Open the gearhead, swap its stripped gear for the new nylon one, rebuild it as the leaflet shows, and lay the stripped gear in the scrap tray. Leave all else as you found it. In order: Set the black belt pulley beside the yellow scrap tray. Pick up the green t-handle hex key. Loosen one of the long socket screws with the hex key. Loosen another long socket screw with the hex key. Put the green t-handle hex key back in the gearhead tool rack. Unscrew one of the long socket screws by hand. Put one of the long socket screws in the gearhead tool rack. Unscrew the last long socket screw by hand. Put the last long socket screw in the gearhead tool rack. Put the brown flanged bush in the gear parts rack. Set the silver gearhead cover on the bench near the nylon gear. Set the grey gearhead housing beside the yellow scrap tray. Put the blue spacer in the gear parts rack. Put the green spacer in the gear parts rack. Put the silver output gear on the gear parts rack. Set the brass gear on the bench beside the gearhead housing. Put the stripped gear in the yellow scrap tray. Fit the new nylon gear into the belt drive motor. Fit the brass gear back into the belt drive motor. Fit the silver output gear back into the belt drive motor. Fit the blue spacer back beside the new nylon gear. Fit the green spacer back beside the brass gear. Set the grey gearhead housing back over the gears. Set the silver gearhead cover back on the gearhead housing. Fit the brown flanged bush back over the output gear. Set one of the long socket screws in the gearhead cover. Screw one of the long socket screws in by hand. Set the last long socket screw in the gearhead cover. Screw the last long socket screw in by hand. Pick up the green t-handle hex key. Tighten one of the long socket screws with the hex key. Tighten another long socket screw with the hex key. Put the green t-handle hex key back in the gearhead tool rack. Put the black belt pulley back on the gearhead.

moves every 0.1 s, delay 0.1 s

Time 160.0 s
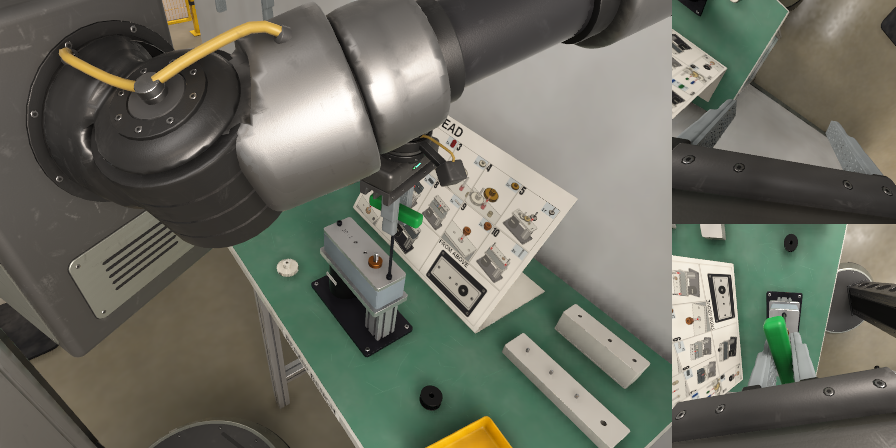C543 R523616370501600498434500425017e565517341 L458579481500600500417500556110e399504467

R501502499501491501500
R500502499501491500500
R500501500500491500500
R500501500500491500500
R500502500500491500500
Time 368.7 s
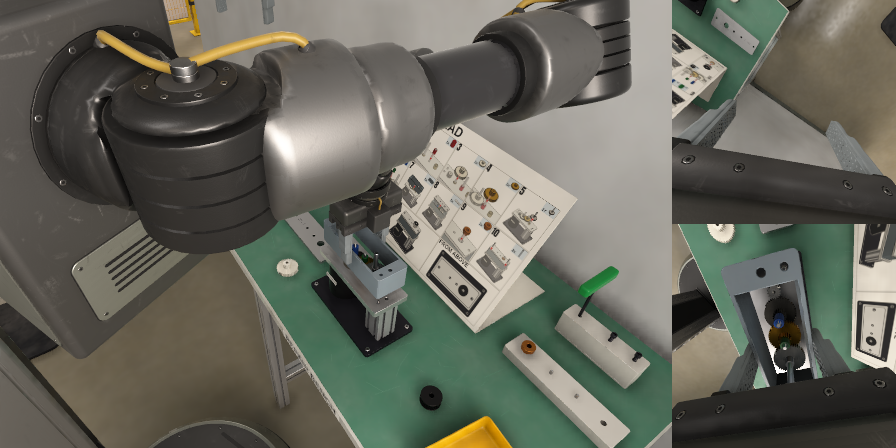C543 R513646386500600500585500553060e560548361 L458579481500600500417500556110e399505466

R499492500
R499493500
R500493500
R501494499
R501494499
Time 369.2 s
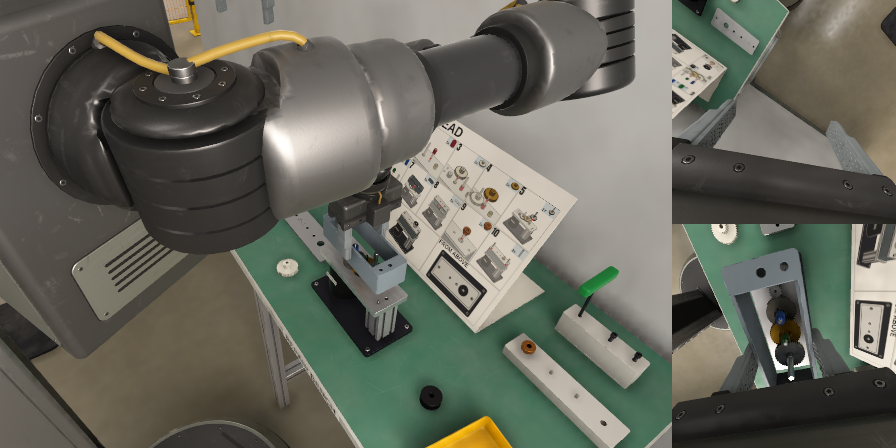C543 R513643386500600500585500553060e560546361 L458579481500600500417500556110e399505466

R500495499
hold
hold
hold
R500492500
R500485500
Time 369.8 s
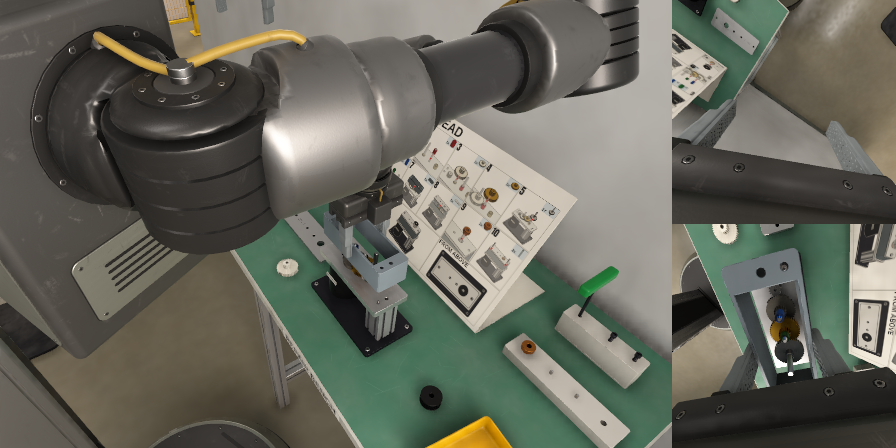C543 R513642386500600500585501553060e560545360 L458579481500600500417500556110e399505466

R500478500
R500474500
R499472499500500499500
R500474498
R504480495
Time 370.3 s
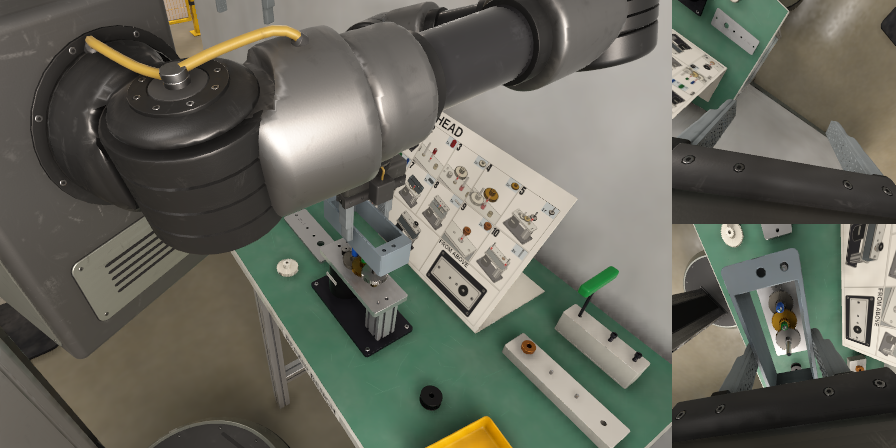C543 R513631385500600500585500552060e561537359 L458579481500600500417500556110e399505466

R510487491
R519494482
R527499474e518499461
R535501467e522501448
R539500464e522502439
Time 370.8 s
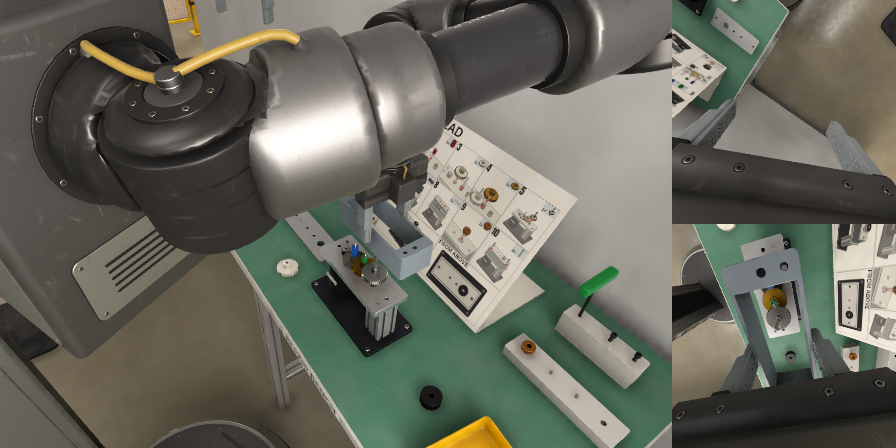C543 R521627378500600500585500553060e565533349 L458579481500600500417500556110e399505466

R541500462e518504435
R541503461e514506432
R541503462e509507431
R542503463e504508433
R541503463e499508437
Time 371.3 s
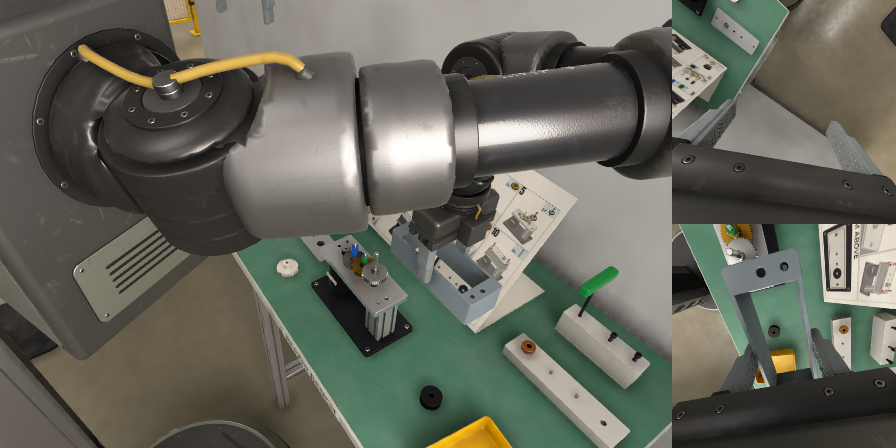C543 R542629359500600500585500553060e573536316 L458579481500600500417500556110e399505466

R541504463e496509439
R541504462e492511442
R542505462e489511446
R541511463e489512454
R537519467e489512465
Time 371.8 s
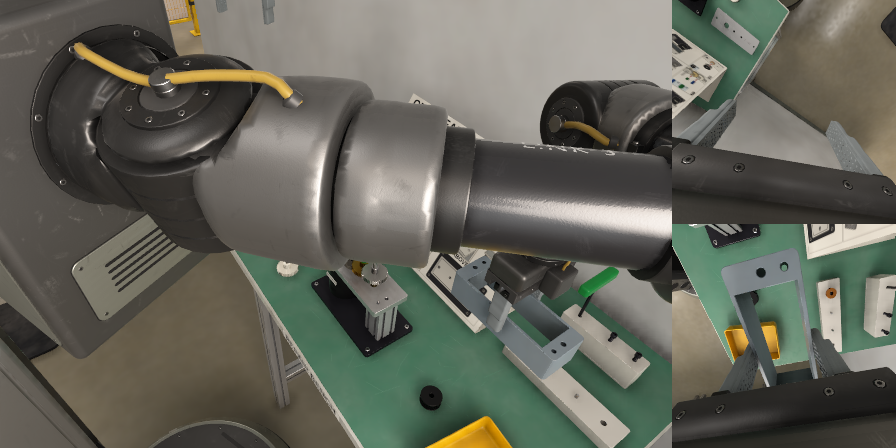C543 R563632340500600500585500553060e570541286 L458579481500600500417500556110e399505466

R530531473
R522543480
R513548488
R506548494
R502546499e504518515
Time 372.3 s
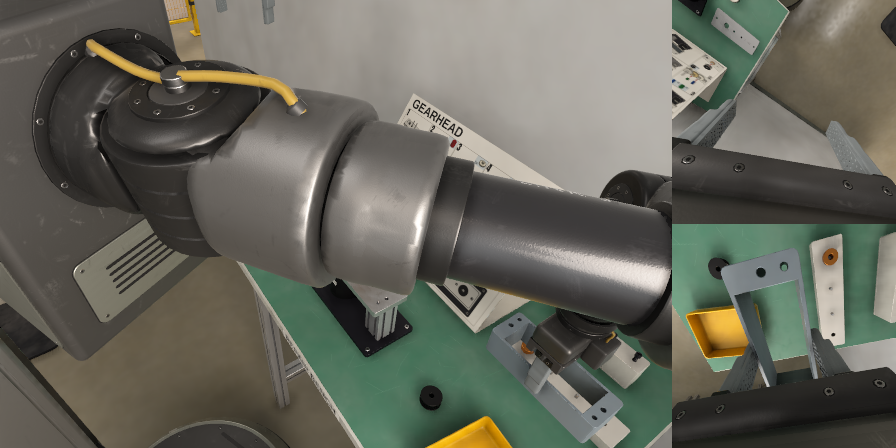C543 R575651328500600500585500552060e567547278 L458579481500600500417500556110e399505466

R499544501
R498541503
R498538503
R498531503
R498521502
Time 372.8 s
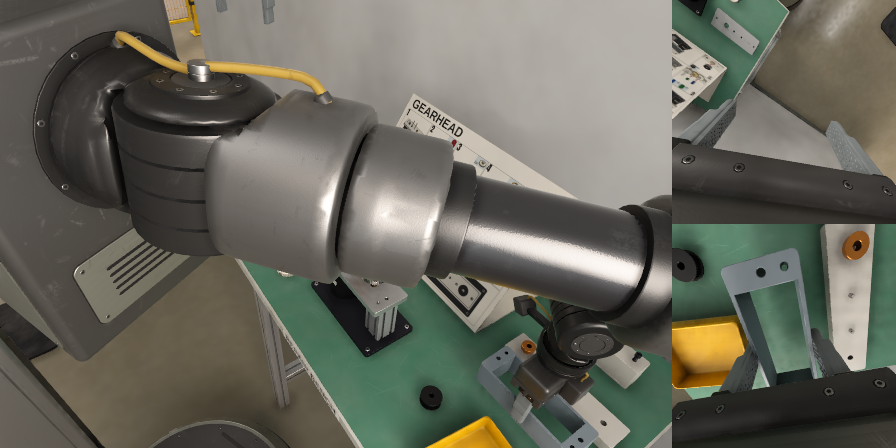C543 R575672328500600499585500552060e570556287 L458579481500600500417500556110e399505466

R499509502
hold
hold
R498499500
hold
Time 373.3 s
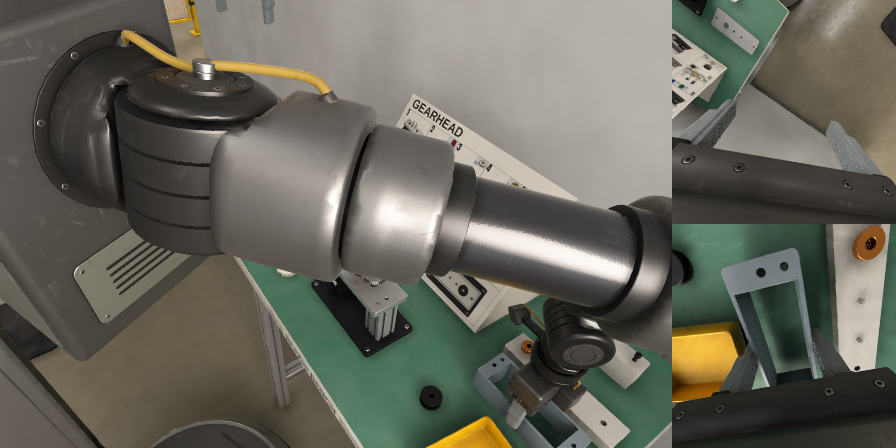C543 R575677329500600500585500552060e570559290 L458579481500600500417500556110e399505466

R499500500
R499501501
R499503501
R500504500501500500500
R500504499
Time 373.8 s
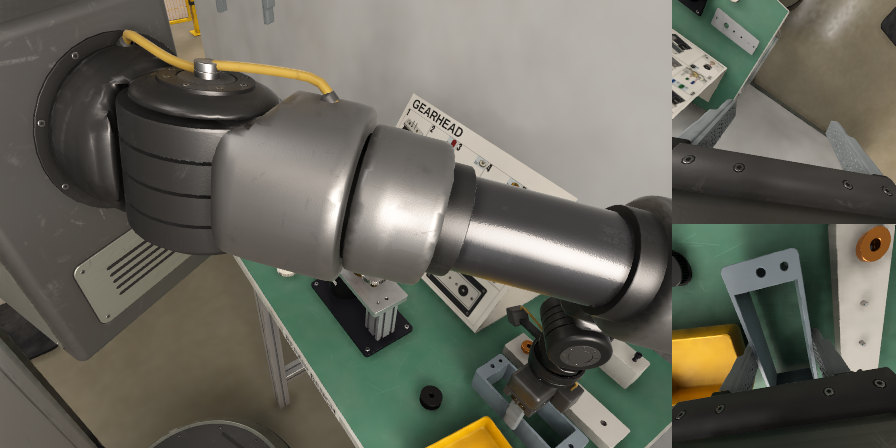C543 R575678329500600500585500553060e570560291 L458579481500600500417500556110e399505466

R500503499
hold
R500500500
R500500500
R500501500
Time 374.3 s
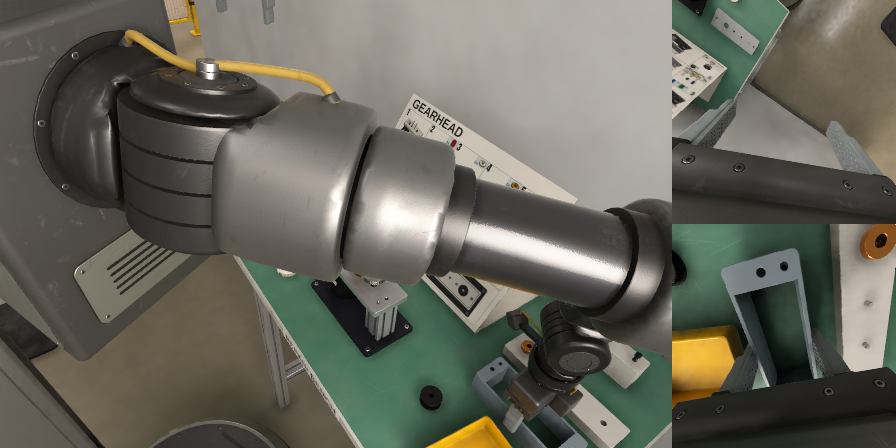C543 R575680329500600500585499552060e570560291 L458579481500600500417500556110e399505466

hold
R499501500
R499502500
R500499500500500500500
hold
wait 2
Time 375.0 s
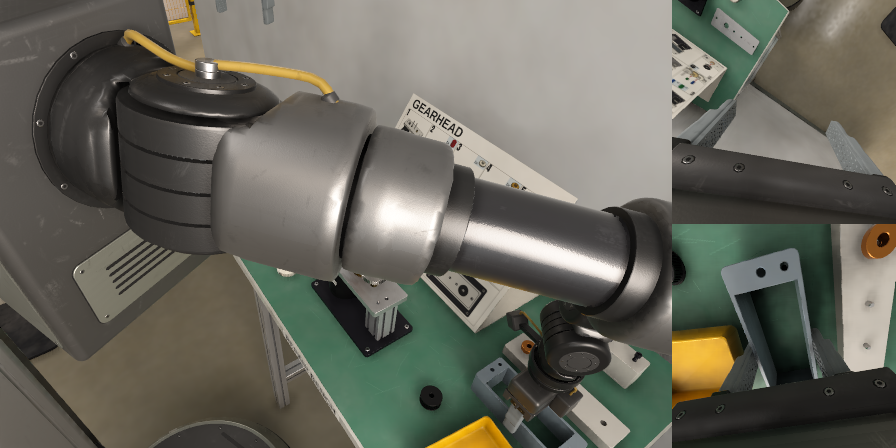C543 R575680329500600500585500552060e570561292 L458579481500600500417500556110e399505466

hold
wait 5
R500500500500500500514
R500500500500500500512
hold
hold
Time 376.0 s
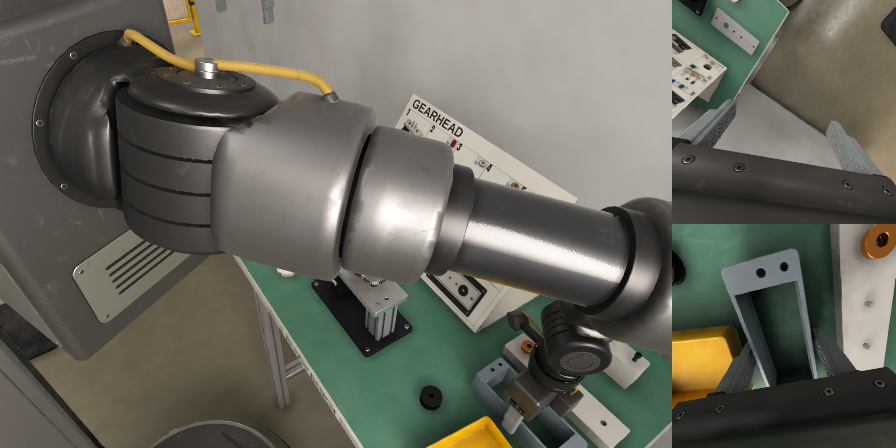C543 R575680329500600500585500552072e570561292 L458579481500600500417500556110e399505466

hold
hold
R499493500
R499485500e498496488
R500475500
R500467499500500500460
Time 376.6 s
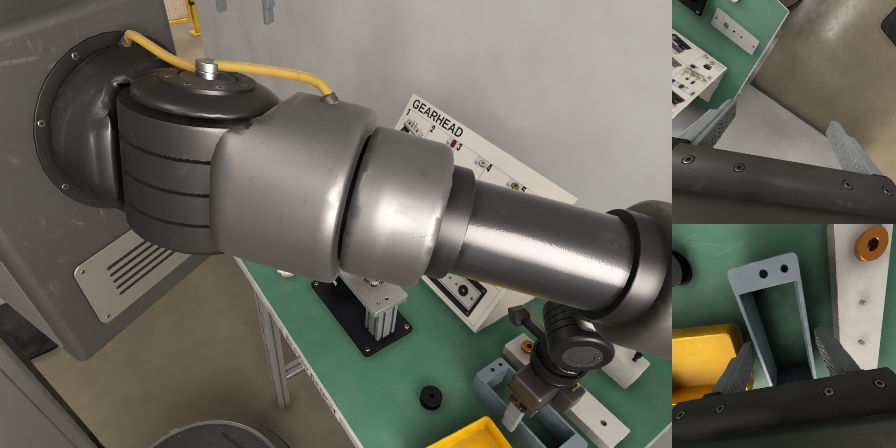C543 R575676329500600500585500552072e570560290 L458579481500600500417500556110e399505466

R497457502500500500460
R493452505500500500460
R490447506500500500462
R489445508
R486447511
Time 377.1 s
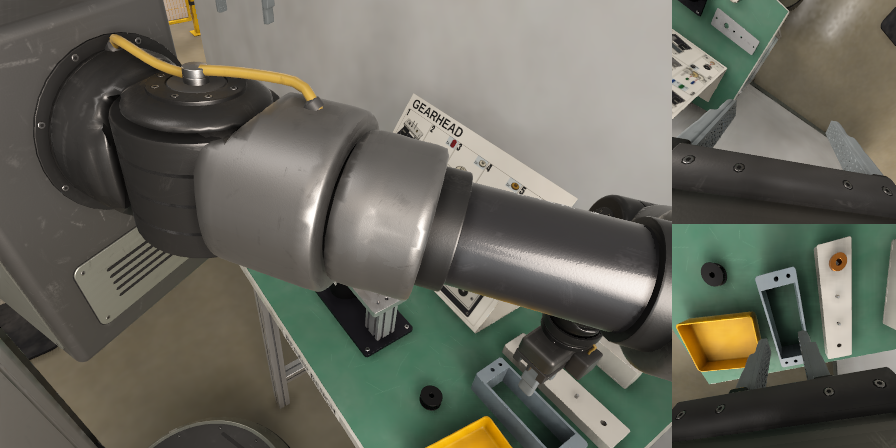C543 R572654330500600501585499552028e568552280 L458579481500600500417500556110e399505466

R482451516
R475460523
R469471530e511490530
R463484535e513490542
R459492538e513488553 Le500499500
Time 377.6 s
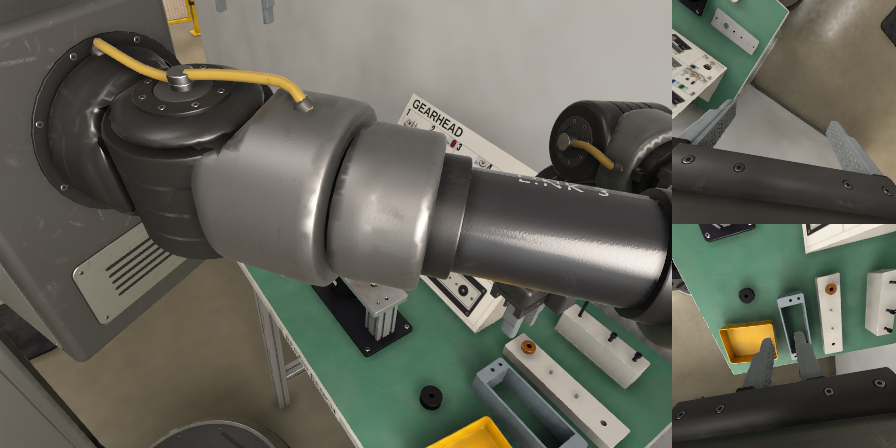C543 R561634341501600501585499552026e569547282 L458579481500600500417500556110e399505466

R457499537e510489559
R458501537e507487563
R458501538e502489568
R459499538e497492569
R459498540
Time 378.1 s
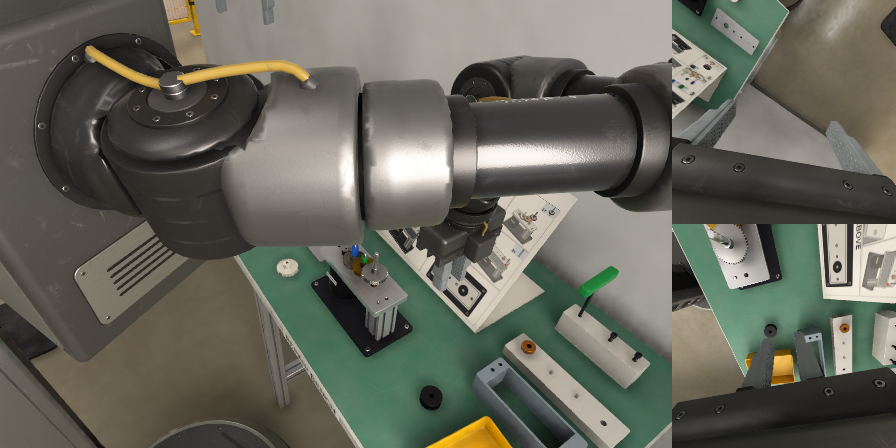C543 R541633360501600500585499552026e574541312 L458579481500600500417500556110e399505466

R458499540
R458499541
R459498540
R462498537e475493558
R466499532e474486551
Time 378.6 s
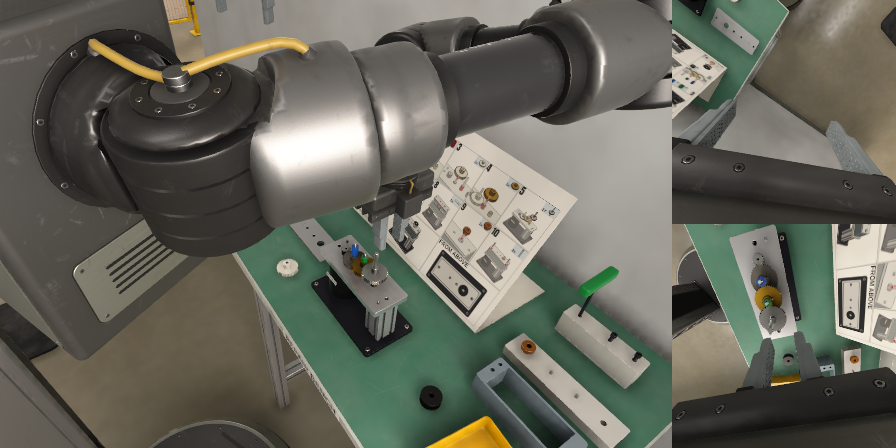C543 R520632380500600500585500552026e567540346 L458579481500600500417500556110e399505466

R473504525e477491540
R480511519
R489521511
R496526504
R500524500
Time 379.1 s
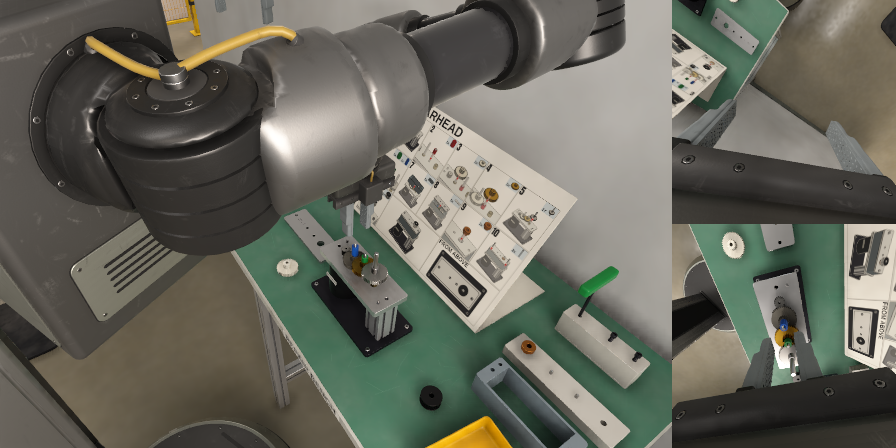C543 R510638391500600500585500552026e557540365 L458579481500600500417500556110e399505466

R500519499
R499511499
R499504500
hold
hold
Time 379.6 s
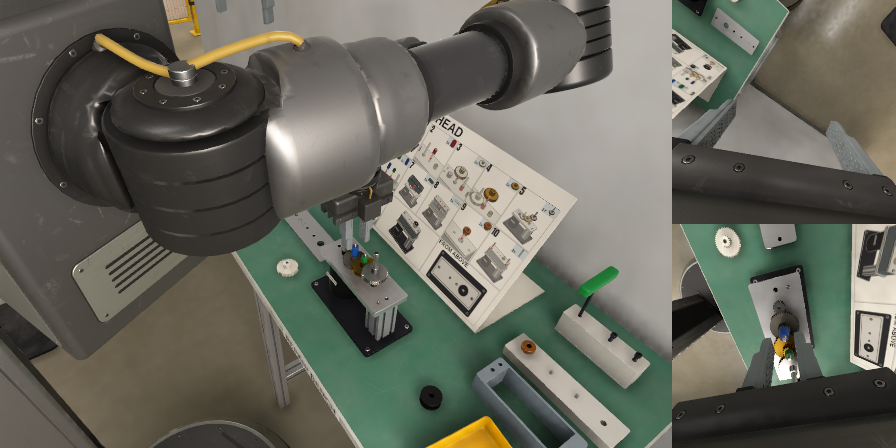C543 R510645390500600500585500552026e557547366 L458579481500600500417500556110e399505466

hold
R500504500
R500507500
R500511499
R500513500
R500514500
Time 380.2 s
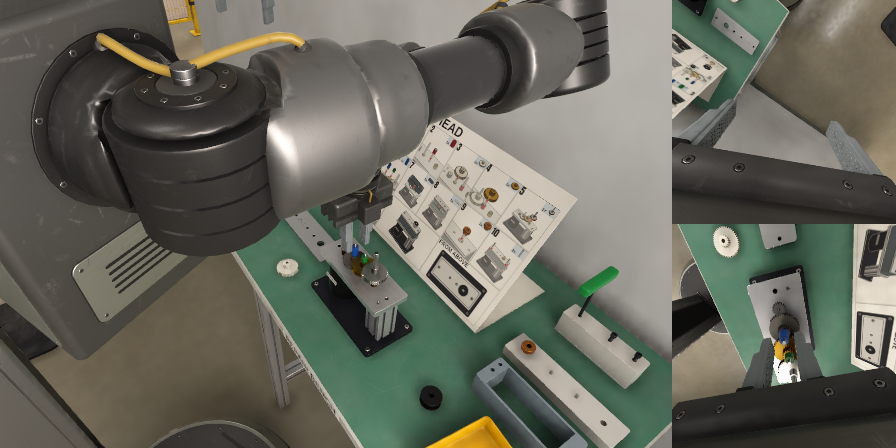C543 R510647391500600500585500552026e557549366 L458579481500600500417500556110e399505466

R500511500500499500500
R500506500
hold
hold
hold
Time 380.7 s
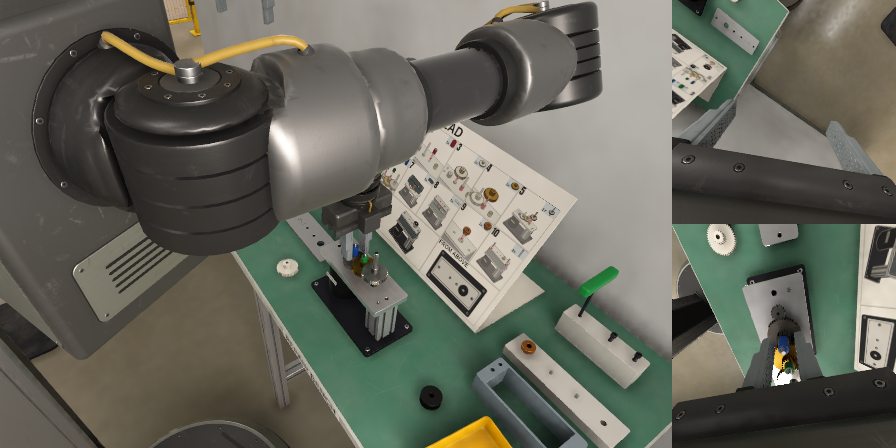C543 R510652391500600500585500553026e557552366 L458579481500600500417500556110e399505466

R500499500500500500494
hold
R500500500500500500494
hold
R500500500500500500494
hold
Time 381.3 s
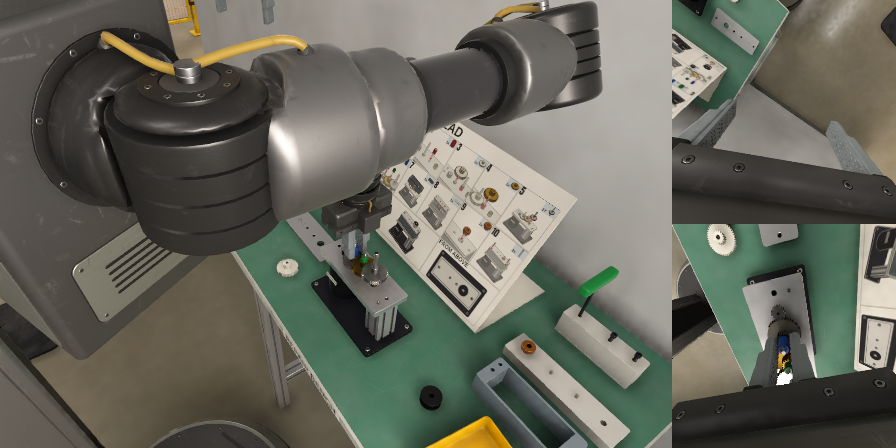C543 R510652391500600500585500553016e557552366 L458579481500600500417500556110e399505466

R500500500500500500496
hold
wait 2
R500495500
R500490500
R500486500
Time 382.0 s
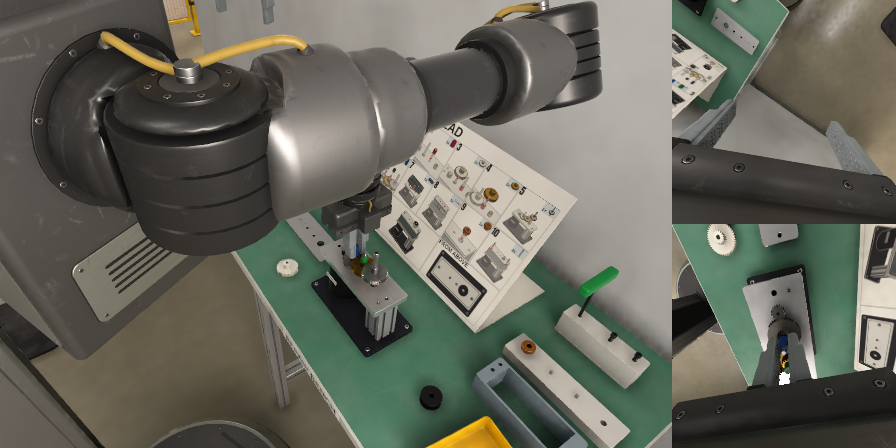C543 R510651391500600500585500553011e557552366 L458579481500600500417500556110e399505466

R500484500
R500482500
R500481501e499482501
R500476501e500476500
R501472500
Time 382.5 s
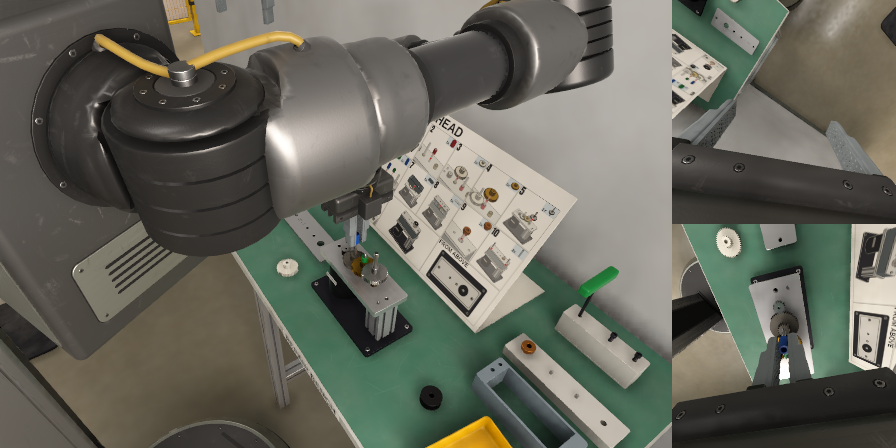C543 R510643391500600501585500553011e557545365 L458579481500600500417500556110e399505466

R506473497
R515480492
R526490485
R535500481
R542506476
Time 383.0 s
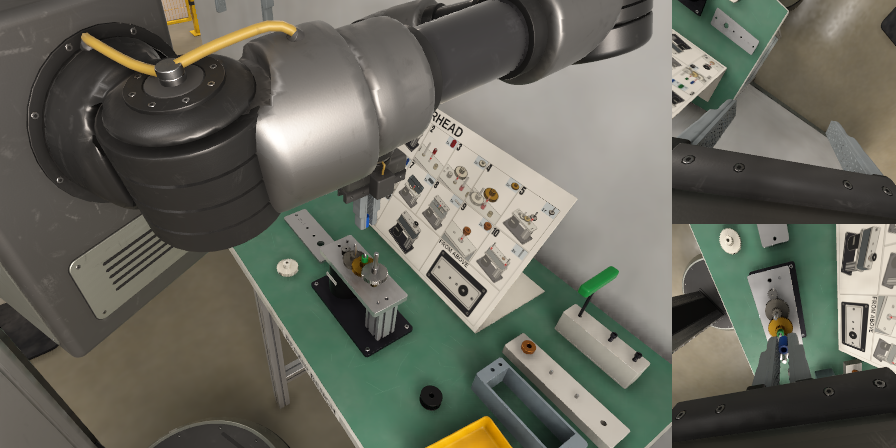C543 R515632388500600500585500553011e561536359 L458579481500600500417500556110e399505466

R546508474
R548507474
R549507474
R548506474e511502450
R549506473e508501451
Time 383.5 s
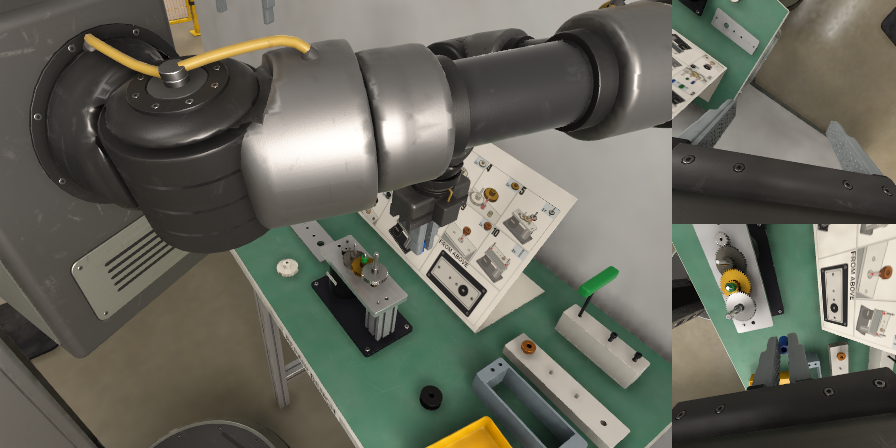C543 R538635376500600500585500553011e571539333 L458579481500600500417500556110e399505466

R550506473
R550507473
R550507474
R551507474
R550507475
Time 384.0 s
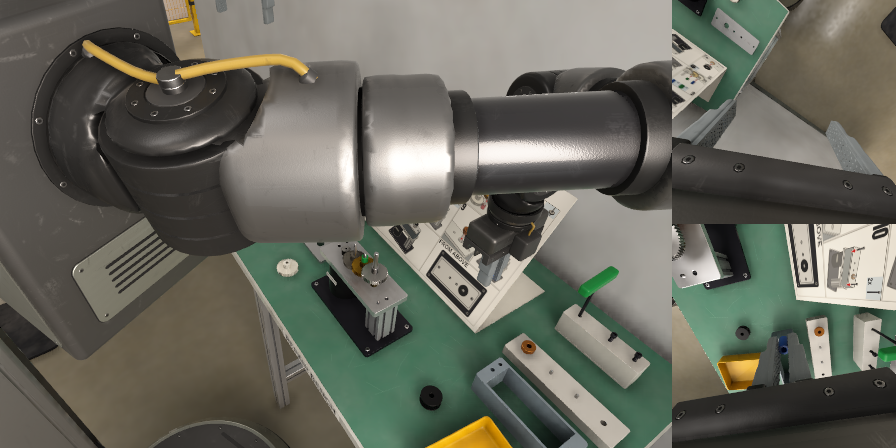C543 R563639362499600500585500553011e574541310 L458579481500600500417500556110e399505466

R548508474
R543514475
R539521477
R531532483
R522539489
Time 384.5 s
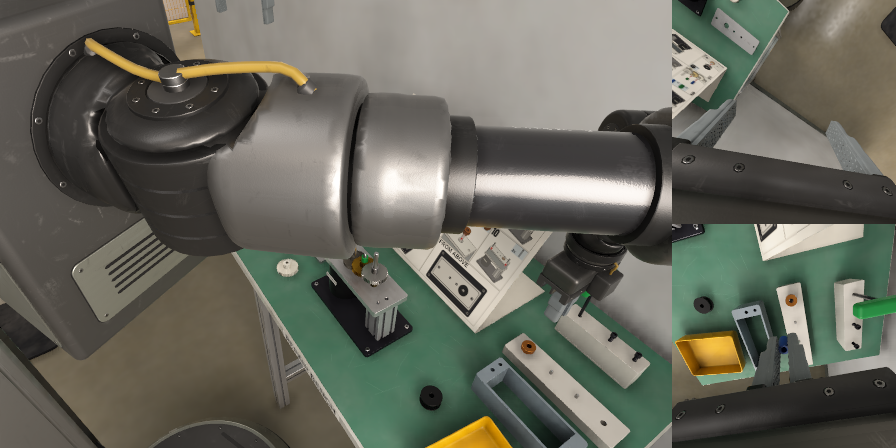C543 R585645350499600500585500553011e573544299 L458579481500600500417500556110e399505466

R512542495
R504540498
R499537500
R499534500
R500527500
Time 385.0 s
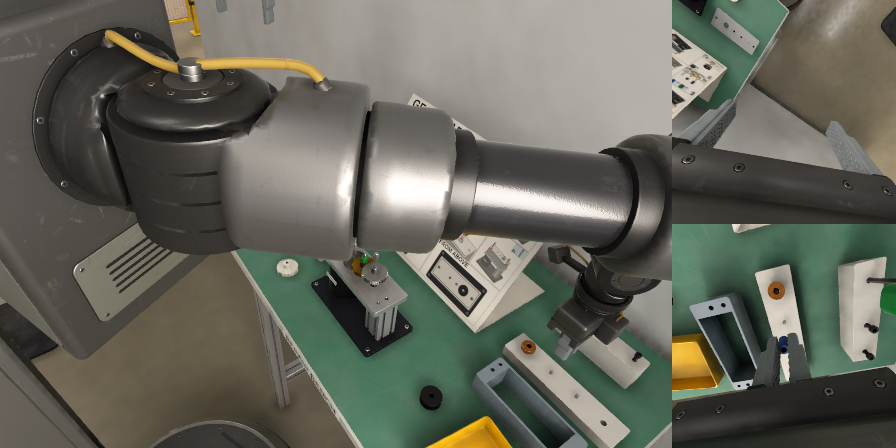C543 R592665346500600500585500553011e573554304 L458579481500600500417500556110e399505466

R500520500
R500510501
R500504501
hold
hold
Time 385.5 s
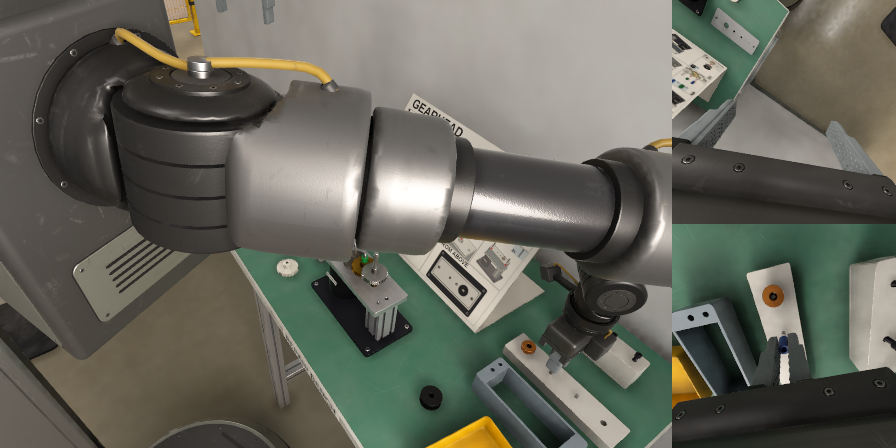C543 R592674346500600500585500553011e573559307 L458579481500600500417500556110e399505466

hold
R500502500
R500504500
R499505500
R499504500
R499504501
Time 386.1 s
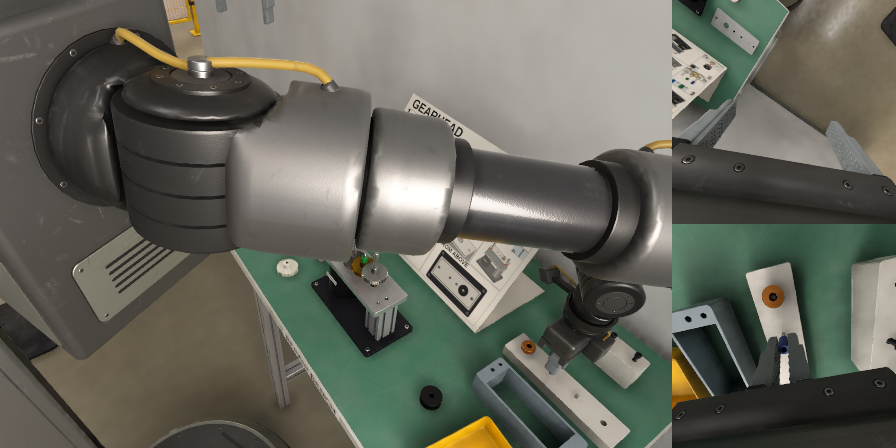C543 R592675346500600500585500553011e572560308 L458579481500600500417500556110e399505466

R499503501
R499503500
R500503500
R500503500
R500503500
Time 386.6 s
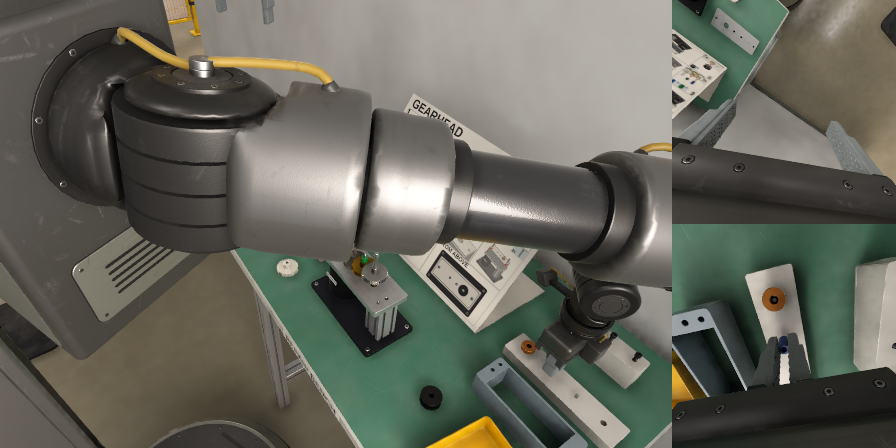C543 R591677346500600500585500553011e572561309 L458579481500600500417500556110e399505466

R500500500
hold
hold
hold
hold
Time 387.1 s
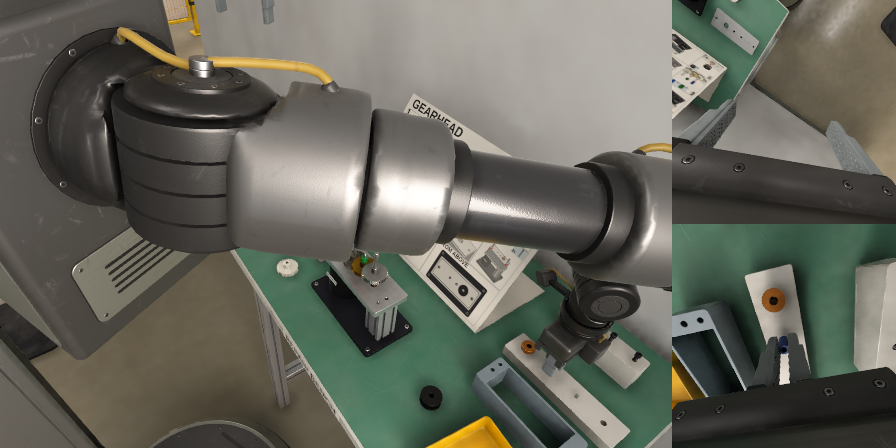C543 R591677347500600500585500553011e572561309 L458579481500600500417500556110e399505466

hold
R500500499
hold
R501499499
R500500499
R500501499
R499502500
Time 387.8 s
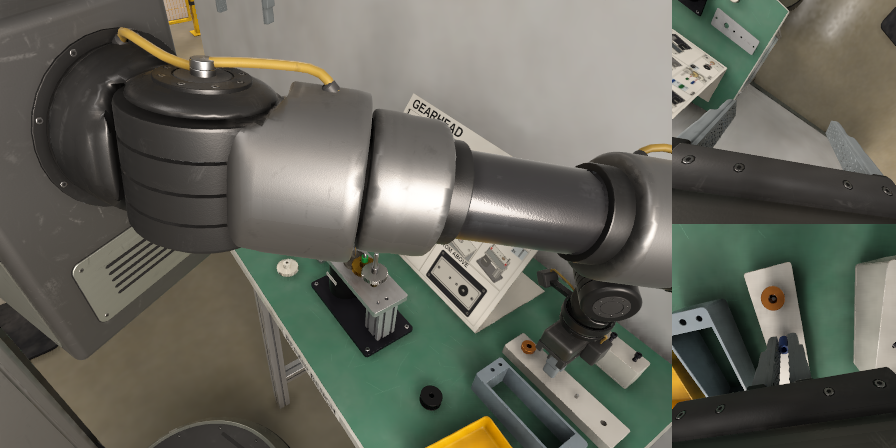C543 R591677346500600500585500553011e572561309 L458579481500600500417500556110e399505466

R500502501
R500503500
R500503500
R500502500
R500502500
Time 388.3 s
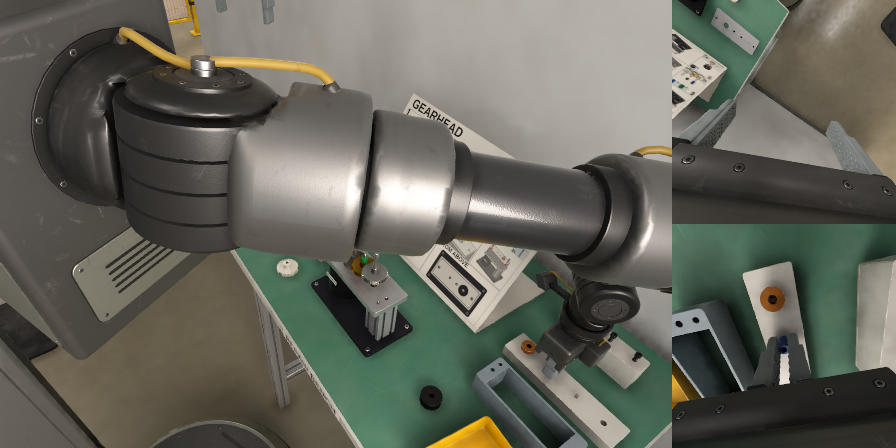C543 R592678346500600500585500553011e572562309 L458579481500600500417500556110e399505466

R500503500
R499503500
R500500500
hold
R500500500
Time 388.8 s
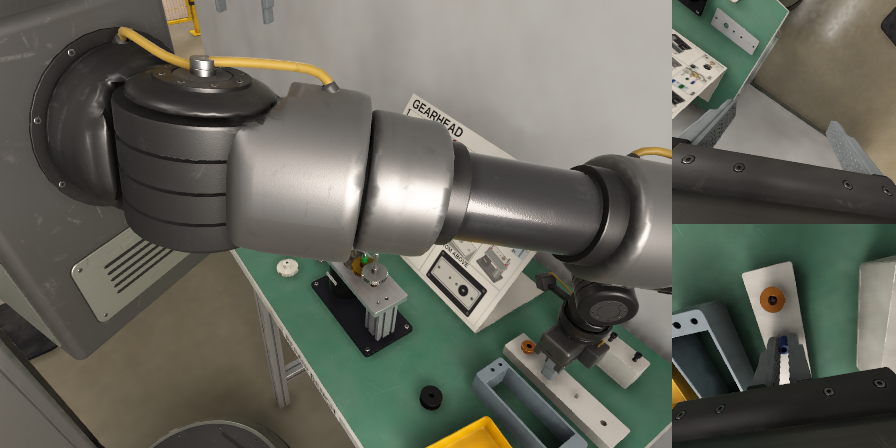C543 R592679346500600500585500553011e572563310 L458579481500600500417500556110e399505466

hold
hold
hold
R500500500500500500515
R500500500500500500513
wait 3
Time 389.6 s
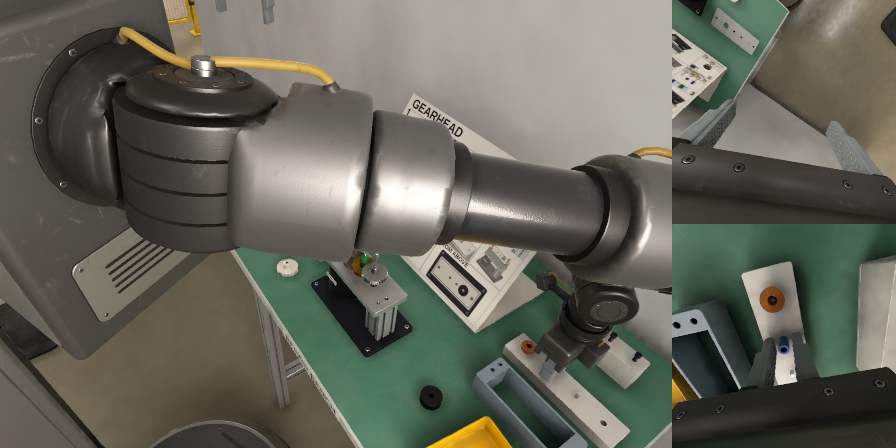C543 R592679346500600500585500553025e572563310 L458579481500600500417500556110e399505466

hold
R499493500
R499485500
R498474500
R496466499
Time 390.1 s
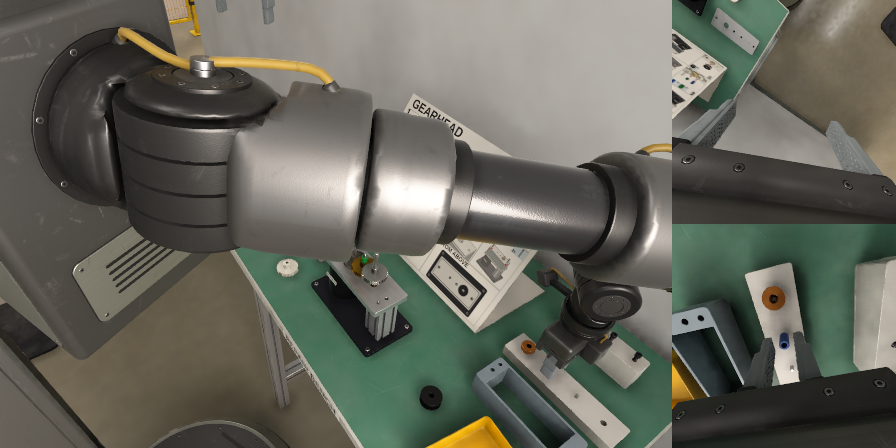C543 R591675346500600500585500553024e572561308 L458579481500600500417500556110e399505466

R491458500
R487453501
R483449503
R481447503
R477450505
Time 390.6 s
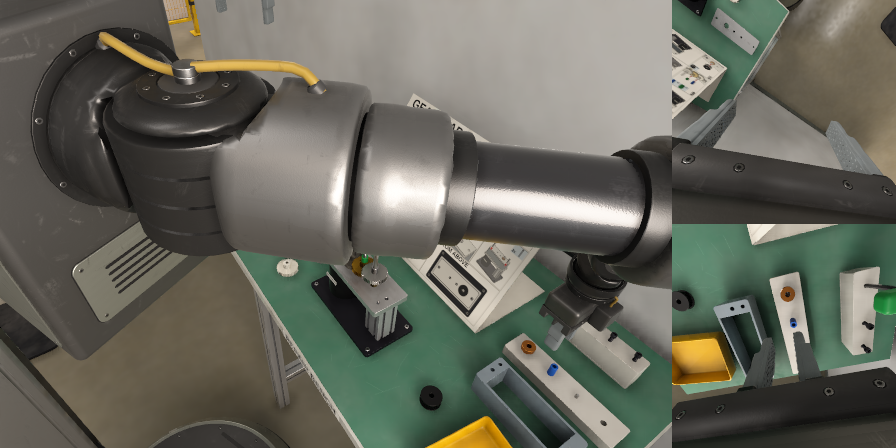C543 R586653347500600501585499553024e573550298 L458579481500600500417500556110e399505466

R472454508
R465463514e501483506 Le500500500
R460473518
R456485523
R453494526499501501500
